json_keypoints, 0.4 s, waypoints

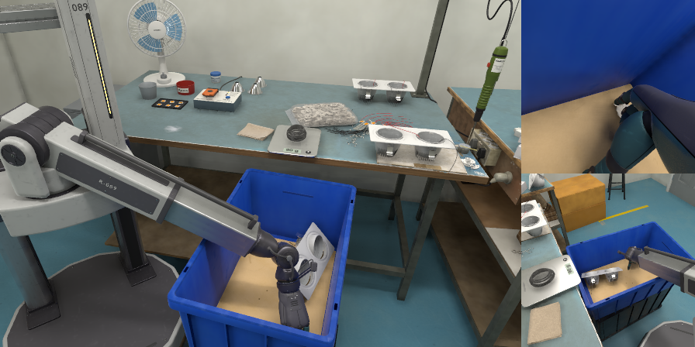R 537 464 438, -5 3 -100, 95 -32 -5, 71, tips 15 -10 122, 15 114 114, 6 36 87, -8 31 78, -18 32 70. Camera 1016 22 1387, -71 46 -54, 54 84 1
{"arm": {"points": [542.5, 460.7, 557.4, 494.2, 478.4, 439.9, 579.8, 449.3, 435.2], "thumb": [14.6, -10.3, 121.8], "index": [15.3, 114.2, 113.7], "middle": [6.4, 36.4, 86.9], "ring": [-8.3, 31.4, 78.1], "little": [-18.3, 32.3, 70.5]}}

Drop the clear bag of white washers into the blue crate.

{"arm": {"points": [544.5, 456.4, 550.2, 499.7, 472.9, 434.4, 566.9, 448.5, 427.2], "thumb": [16.6, -7.1, 122.8], "index": [13.2, 88.6, 121.3], "middle": [6.4, 36.5, 86.9], "ring": [-8.1, 31.2, 77.8], "little": [-18.0, 32.5, 70.9]}}
